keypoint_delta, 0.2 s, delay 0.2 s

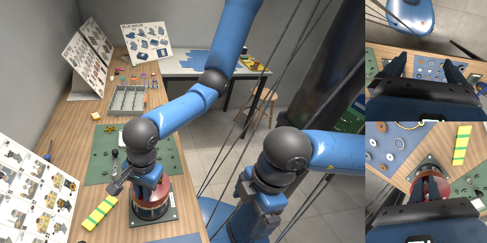R -64 513 319, 0 100 0, -93 0 36, 16. L 202 453 244, 0 100 0, 21 0 -98, 94. Base. Camera 645, 6 61 79, 100 -9 0

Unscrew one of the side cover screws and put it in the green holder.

R500500500486499505516499494 L500500500
